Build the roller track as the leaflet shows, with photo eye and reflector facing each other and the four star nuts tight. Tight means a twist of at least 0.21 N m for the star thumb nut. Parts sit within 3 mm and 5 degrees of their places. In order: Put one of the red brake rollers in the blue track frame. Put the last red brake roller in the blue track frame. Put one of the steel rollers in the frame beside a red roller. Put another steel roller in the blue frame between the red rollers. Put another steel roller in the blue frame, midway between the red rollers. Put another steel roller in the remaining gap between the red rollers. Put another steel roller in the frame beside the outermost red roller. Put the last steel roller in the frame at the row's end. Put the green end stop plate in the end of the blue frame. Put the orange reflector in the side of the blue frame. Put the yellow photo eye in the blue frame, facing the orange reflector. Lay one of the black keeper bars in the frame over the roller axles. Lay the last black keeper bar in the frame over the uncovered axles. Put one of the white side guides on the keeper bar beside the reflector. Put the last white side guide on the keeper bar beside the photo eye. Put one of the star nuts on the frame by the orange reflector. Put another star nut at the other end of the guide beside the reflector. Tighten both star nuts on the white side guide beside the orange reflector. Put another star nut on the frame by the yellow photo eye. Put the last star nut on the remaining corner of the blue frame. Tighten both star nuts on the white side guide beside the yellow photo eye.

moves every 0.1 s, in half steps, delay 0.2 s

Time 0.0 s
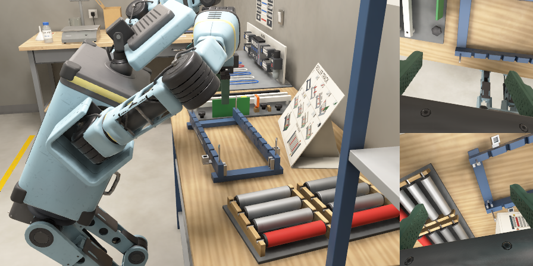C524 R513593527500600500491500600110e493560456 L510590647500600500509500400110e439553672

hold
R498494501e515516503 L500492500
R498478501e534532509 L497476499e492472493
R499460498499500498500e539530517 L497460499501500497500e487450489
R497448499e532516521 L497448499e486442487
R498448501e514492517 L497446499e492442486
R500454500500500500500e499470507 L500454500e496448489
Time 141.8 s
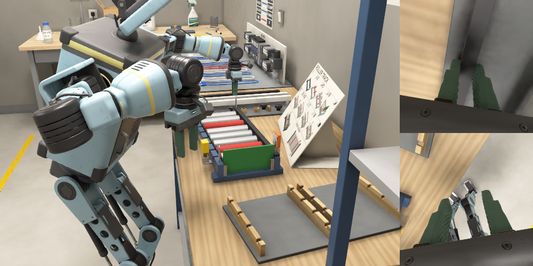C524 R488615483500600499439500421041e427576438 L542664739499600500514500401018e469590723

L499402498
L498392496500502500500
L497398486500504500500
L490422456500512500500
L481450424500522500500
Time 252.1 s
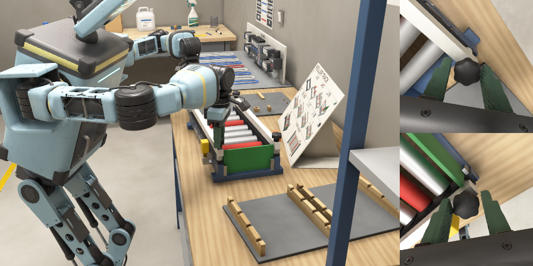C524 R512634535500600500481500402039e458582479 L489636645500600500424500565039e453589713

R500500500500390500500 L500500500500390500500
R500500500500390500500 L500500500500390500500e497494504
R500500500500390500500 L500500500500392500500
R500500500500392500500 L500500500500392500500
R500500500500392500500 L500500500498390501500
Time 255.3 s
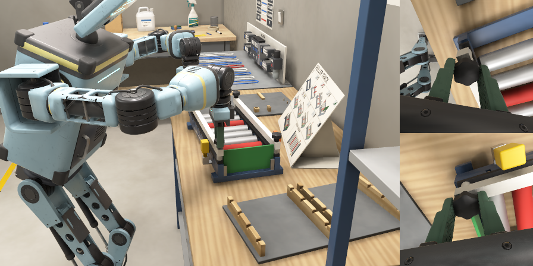C524 R512634535500600500498500600031e459585479 L489636645500600500588500452031e453588713

R500500500500610500500 L502500499500610500500
R500500500500610500500e500492500 L502500499500610500500
R500500500500610500500 L500500500498610501500
R500500500500610500500 L500500500500610500500e498492501
R499500498500610500500 L500500500500610500500
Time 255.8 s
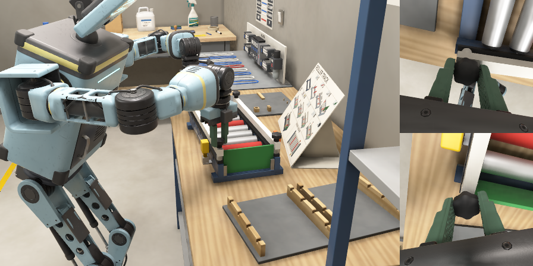C524 R512634535500600500586500552031e459584479 L489636645500600500503500400031e453589713

R499500498500610500500 L502500499500610500500
R499500498500610500500 L502500499500610500500
R499500498500610500500 L500500500500610500500
R499500498500610500500 L500500500500610500500
R499500498500610500500e500492500 L500500500500610500500
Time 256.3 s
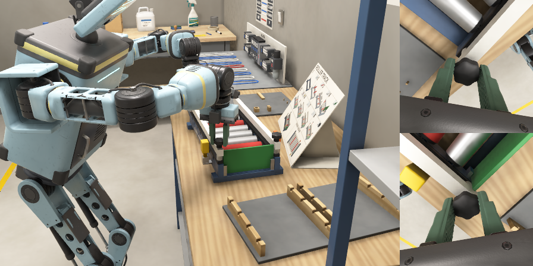C524 R512634535501600500588500452031e458583479 L489636645500600500415500447031e452589713

R499500498501610502500 L500500500500610500500
R499500498501610502500 L500500500500610500500
R499500498501610502500 L500500500500610500500
R499500498500610500500 L500500500500610500500e500494500
R498500501500610500500 L500500500500610500500
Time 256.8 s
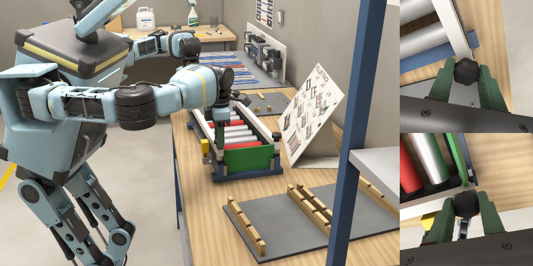C524 R512634535501600500503500400031e458582479 L489636645500600500412500547031e452589713

R498500501500610500500e501492502 L500500500500610500500
R500500500500610500500 L500500500500610500500
R500500500500610500500 L500500500500610500500
R500500500500610500500 L500500500500610500500
R500500500500606500500 L500500500500606500500
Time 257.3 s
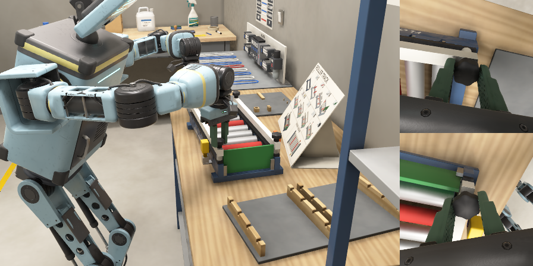C524 R512634535500600500415500447031e458581479 L489636645500600500496500600031e452589713

R500500500500584500500e497490499 L500500500500584500500
R500500500500556500510 L500500500500556500510
R500500500500528500508 L500500500500528500508
hold
hold
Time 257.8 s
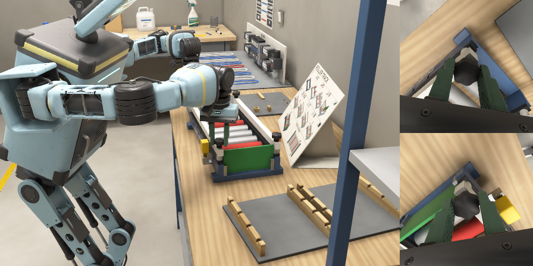C524 R512634535500600500404500528039e458579479 L489636645500600500572500569035e453589713

hold
hold
R500500500500454500500 L500500500500454500500
R500500500500408500500 L500500500500408500500
R500500500500392500500 L500500500500392500500e500494500
R500500500500390500500 L500500500500390500500
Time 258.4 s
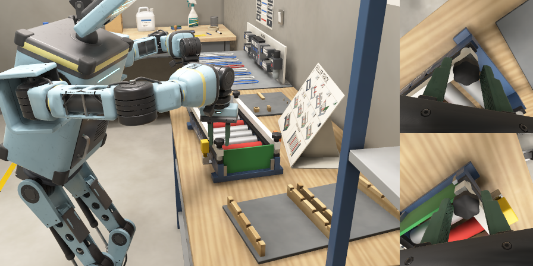C524 R512634535500600500400500508039e458580479 L489636645500600500557500582039e453590713

R500500500500390500500 L500500500500390500500
R500500500500390500500 L500500500500390500500
R500500500500390500500 L500500500500390500500
R500500500500390500500 L500500500500390500500
R500500500500390500500 L500500500500390500500
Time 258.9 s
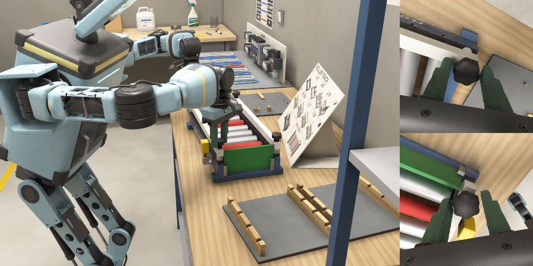C524 R512634535500600500443500418039e458582479 L489636645500600500457500590039e452589713

R500500500500390500500 L500500500500390500500e500494500
R500500500500390500500 L500500500501390502500
R500500500500390500500 L500500500500390500500
R500502500500390500500 L500500500500390500500
R500500500500392500500 L500500500500390500500
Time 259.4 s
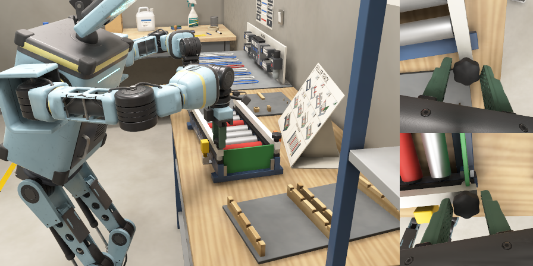C524 R512634535500600500542499409039e459583479 L489636645500600500400500508039e452589713

R500500500500392500500e499496498 L500500500500390500500
R500500500500390500500 L500500500500390500500
R500500500500390500500 L500500500500390500500e500494500
R500500500501390502500 L500500500498390501500
R500500500500390500500 L502500499498390501500
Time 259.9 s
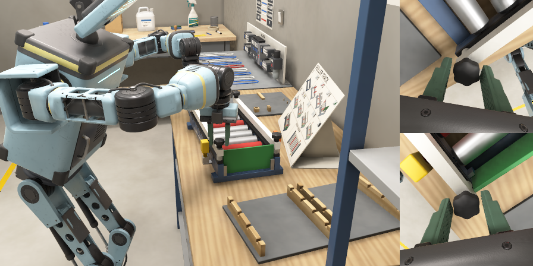C524 R512634535501600500600499490039e459583479 L489636645500600500443500418039e453589713

R500502500500390500500 L500502500500390500500
R500498500500390500500 L500500500500392500500
R500500500500390500500 L499498498500392500500
R500500500500390500500 L500498500500390500500
R500500500500390500500 L500500500500390500500
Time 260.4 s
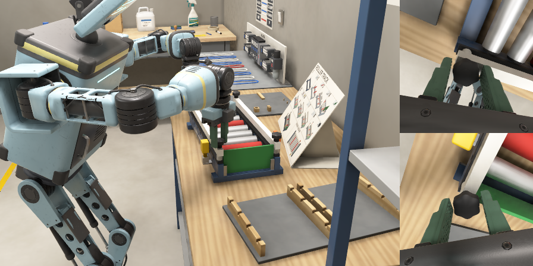C524 R512634535500600500558500581039e459584479 L489636645500600500542500409039e452589713

R500500500500390500500 L500500500500390500500e500494500
R500500500500396500500 L500500500500394500500
R500500500500418500500 L500500500500416500500
R500500500500444500500 L500502500500444500500
R500500500500472500500 L500500500500472500500
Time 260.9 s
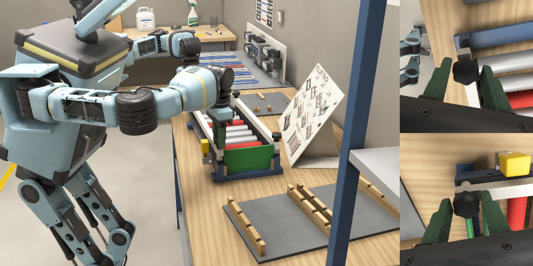C524 R512634535500600500463500593039e459585479 L489636645500600500599500487039e453588713

hold
hold
R500500500500500500482 L500500500500500500482
hold
hold
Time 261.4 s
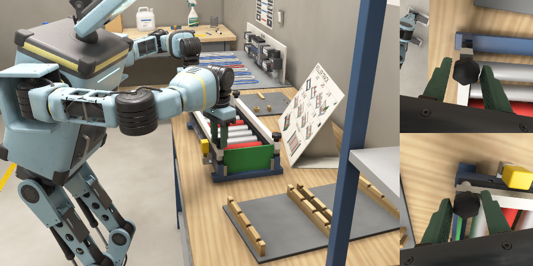C524 R512634535500600500446500584038e459585479 L489636645500600500600500505039e453589713

hold
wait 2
R500500500500546500500 L500500500500548500500
R500500500500592500500 L500500500500594500500
R500500500500608500500e500492500 L500500500500608500500
R500500500500610500500 L500500500500608500500
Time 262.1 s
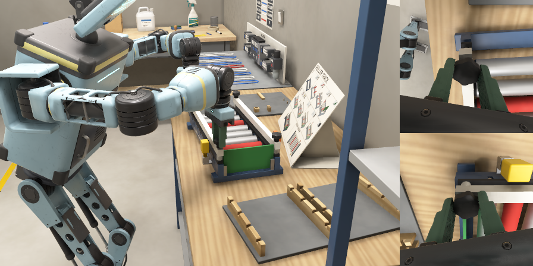C524 R512634535500600500468500595031e459585479 L489636645500600500598500481031e453589713

R500500500500610500500 L502500499500610500500
R500500500500610500500 L502500499500610500500e499494503
R500500500500610500500 L502500499500610500500
R500500500501610502500 L500500500500610500500
R500500500501610502500 L502500499500610500500
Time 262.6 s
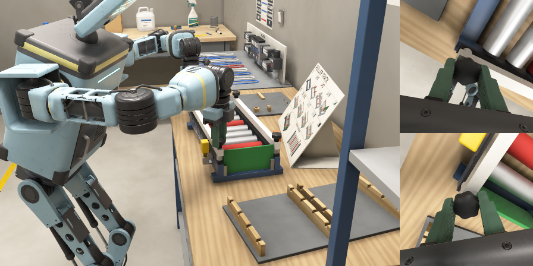C524 R512634535501600500565500576031e459585479 L489636645500600500534500406031e453589713

R500500500500610500500e500492500 L502500499500610500500
R499500498500610500500 L502500499500610500500
R499500498500610500500 L502500499500610500500
R499500498500610500500 L502500499500610500500
R499500498500610500500 L502500499500610500500e500494500
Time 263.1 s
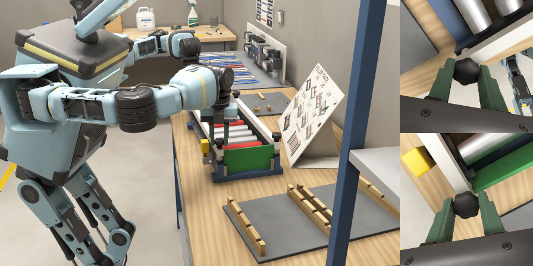C524 R512634535501600500598499482031e459584479 L489636645500600500436500424031e453589713

R499500498501610502500 L502500499500610500500
R499500498501610502500 L502500499500610500500
R499500498501610502500 L502500499500610500500
R499500498501610502500e500492500 L500500500500610500500
R499500498501610502500 L500500500500610500500
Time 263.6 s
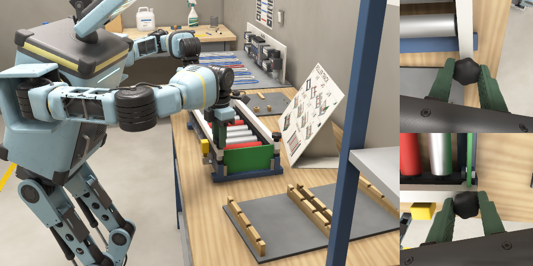C524 R512634535501600500534500406031e458583479 L489636645500600500402500517031e452589713

R499500498500610500500 L500500500500610500500
R499500498500610500500 L500500500500610500500
R500500500500610500500 L500500500500610500500e500496500
R500500500500610500500 L500500500500610500500
R500500500500610500500 L500500500500610500500
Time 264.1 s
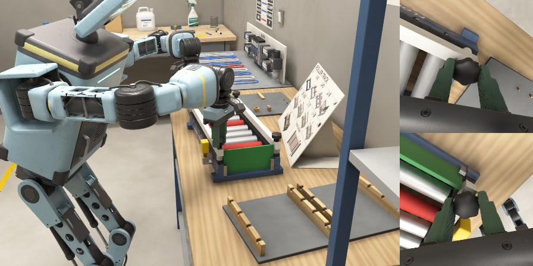C524 R512635535500600500436500424031e458582479 L489636645500600500466500594031e452589713

R500500500500610500500 L500500500500610500500
R500500500500606500500e496490497 L500500500500606500500
R500500500500584500500 L500500500500584500500
R500500500500556500510 L500500500500556500510
R500500500500528500508 L500500500500528500508
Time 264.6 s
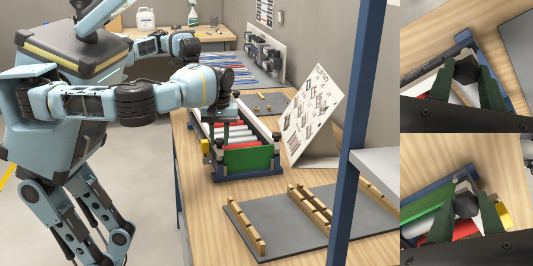C524 R512635535500600500401500514031e458580479 L489636645500600500561500579031e452589713

hold
R500500500500502500500 L500500500500502500500
hold
hold
R500500500500452500500 L500500500500452500500
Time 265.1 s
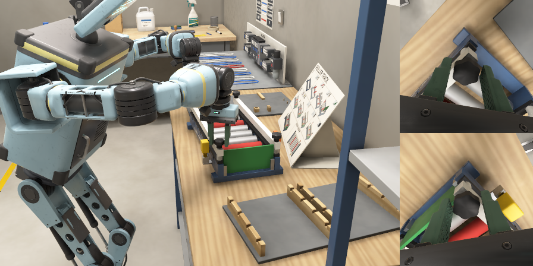C524 R512635535500600500405500532039e458580479 L489636645500600500575500566039e453589713

R500500500500406500500 L500500500500406500500
R500500500500392500500 L500500500500392500500e500494500
R500500500500392500500 L500500500500390500500
R500500500500390500500 L500500500500390500500
R500500500500390500500 L500502500500390500500
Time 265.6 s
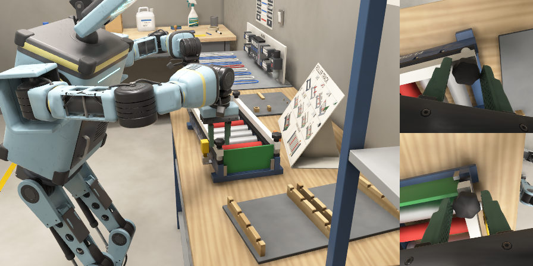C524 R512635535500600500405500468039e458581479 L489636645500600500519500598039e453589713

R500500500500392500500 L500500500500390500500
R500500500500392500500 L500500500500390500500
R500500500500390500500 L500500500500390500500
R500500500500390500500e499498498 L500500500500390500500e501494497
R500500500500390500500 L500500500500390500500
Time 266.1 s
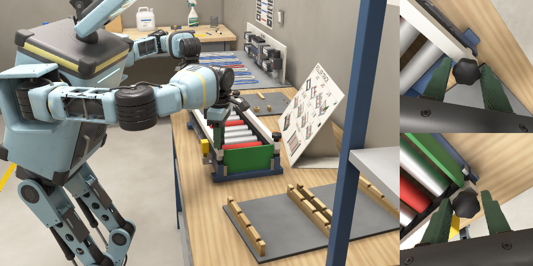C524 R512635535500600500480500402039e459583479 L489636645500600500424500565039e452589713

R500500500500390500500 L500500500500390500500
R500500500500392500500 L500500500501390502500
R500500500500392500500 L500500500498390501500
R500500500501390502500 L500500500500390500500
R500500500501390502500 L500500500500390500500
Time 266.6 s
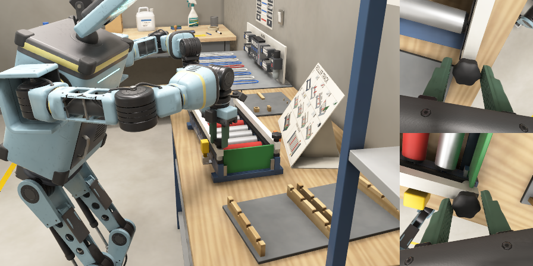C524 R512634535500600499574499433039e459583479 L489636645500600500406500467039e453589713

R500500500500390500500 L500500500500392500500e500494500
R500500500502390499500 L500500500500392500500
R500500500502392499500 L500498500500390500500
R500500500500392500500 L500500500500390500500
R500500500500390500500 L500500500500390500500
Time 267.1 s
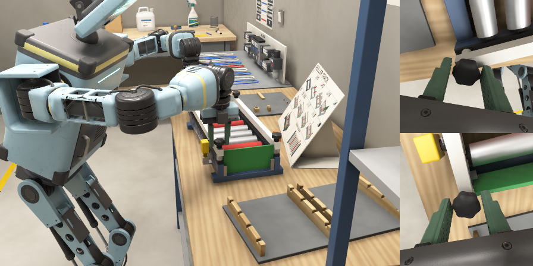C524 R512634535500600500595500530039e459584479 L489636645500600500480500402039e453589713

R500500500500390500500e500496500 L500500500500390500500
R500500500500392500500 L500500500500390500500
R500500500500392500500 L500500500500390500500
R500502500500390500500 L500500500500390500500e500494500
R500500500500394500500 L500500500500394500500
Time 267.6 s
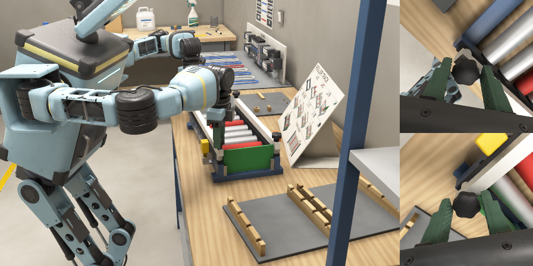C524 R512634535500600500523500597039e459585479 L489636645500600500575501434039e453589713

R500500500500418500500 L500500500499416498500
R500500500500444500500 L500502500500444500500
R500500500500472500500 L500500500500472500500
R500500500500492500500
hold
